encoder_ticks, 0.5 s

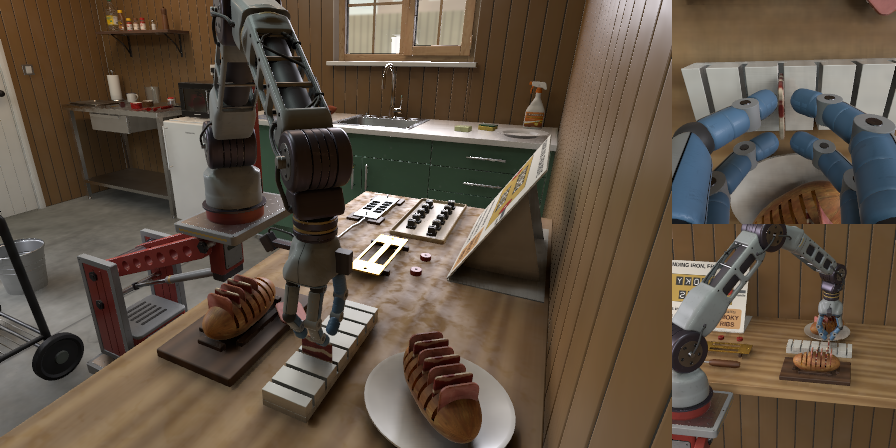R joints 40 43 83 0 54 -130, 779 -412 79, 0 0 -100, 0 100 0, 9, tips 18 -12 147, 18 13 147, -18 12 147, -18 -12 147. Torso joints 405. Camera 1030 -850 446, -42 83 -37, 89 45 1
2500,2533,2998,2048,2662,572,9,18,-12,147,18,13,147,-18,12,147,-18,-12,147,405

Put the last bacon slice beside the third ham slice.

2502,2536,2999,2048,2657,570,9,18,-12,147,18,13,147,-18,13,147,-18,-13,147,405
